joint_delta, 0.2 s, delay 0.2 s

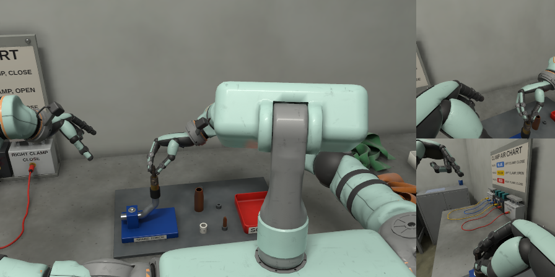R joints 86 22 -55 65 132 -65 32, 509 153 189, -59 49 -64, 64 77 0, 1, tips 10 33 103, 21 47 106, 6 47 106. L joints 31 101 -2 112 -77 60 -154, 465 286 301, -1 -67 -74, -100 1 1, 61, tips 13 11 103, 13 -89 104, 5 -37 62. Torso joints 230. Base. Camera -357 172 805, 84 -14 -52, -16 -99 1

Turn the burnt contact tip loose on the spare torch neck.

R500500500500500500501511t500494500i500507499m500508499 L499500501500500500500499t500500500i501500500m500500500 B500500500
